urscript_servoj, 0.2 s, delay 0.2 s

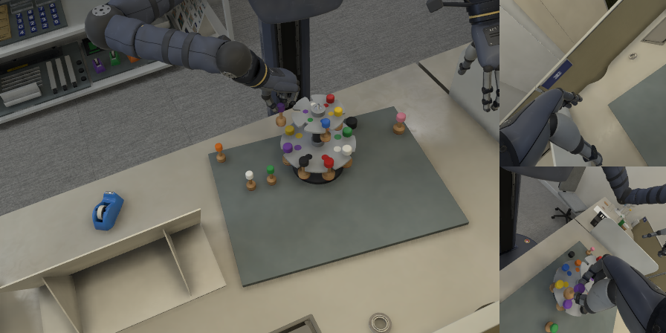R joints 93 56 -95 113 121 -64 -56, 415 -142 227, 0 0 -100, -26 96 0, 6, tips 15 33 124, 15 63 125, 6 45 63, -11 42 56, -22 42 51. L joints 62 46 -39 109 51 -97 41, 570 250 302, 0 0 -100, -100 0 0, 96, tips 15 12 123, 21 -106 124, 4 -106 125, -13 -107 122, -28 -104 102. Torso joints 678. Camera 1249 -313 1045, -63 6 -77, 21 97 -10
servoj([1.6289, 0.9768, -1.6593, 1.9734, 2.1038, -1.1152, -0.9801]) # right
rq_move(240) # right
set_thumb([0.015, 0.033, 0.124]) # right
set_index([0.015, 0.063, 0.125]) # right
set_middle([0.006, 0.045, 0.063]) # right
set_ring([-0.011, 0.042, 0.056]) # right
set_little([-0.022, 0.042, 0.051]) # right
servoj([1.0808, 0.8097, -0.6834, 1.9047, 0.8970, -1.6947, 0.7130]) # left
rq_move(0) # left
set_thumb([0.015, 0.012, 0.123]) # left
set_index([0.021, -0.106, 0.124]) # left
set_middle([0.004, -0.106, 0.125]) # left
set_ring([-0.013, -0.107, 0.122]) # left
set_little([-0.028, -0.104, 0.102]) # left
set_torso([0.678])

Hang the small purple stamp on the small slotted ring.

servoj([1.6209, 0.9232, -1.6527, 1.9694, 2.0875, -1.0885, -0.9322]) # right
rq_move(255) # right
set_thumb([0.016, 0.047, 0.120]) # right
set_index([0.017, 0.049, 0.121]) # right
set_ring([-0.011, 0.043, 0.056]) # right
set_little([-0.021, 0.041, 0.051]) # right
servoj([1.0804, 0.8098, -0.6833, 1.9046, 0.8966, -1.6937, 0.7128]) # left
